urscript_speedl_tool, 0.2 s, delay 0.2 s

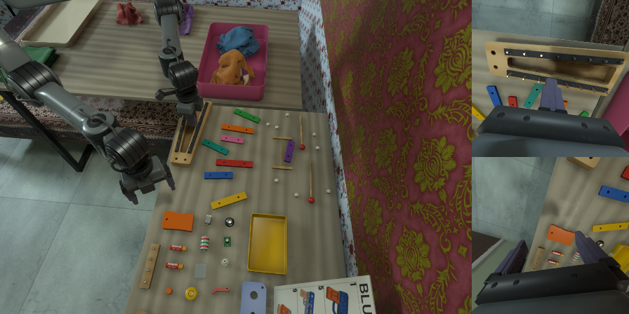R -231 673 329, 0 100 0, 91 0 41, 94. L -157 735 632, 0 100 -1, 18 1 98, 0. Base. Camera 1618, 0 84 55, 100 0 0

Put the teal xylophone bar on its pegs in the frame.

speedl(in_tool([0.000, 0.000, 0.000, 0.00, 0.00, 0.00]), a=5) # right
rq_move(0) # right
speedl(in_tool([-0.131, -0.045, 0.016, 0.00, 0.01, 0.51]), a=5) # left
rq_move(165) # left
set_base([0.000, 0.000, 0.00])
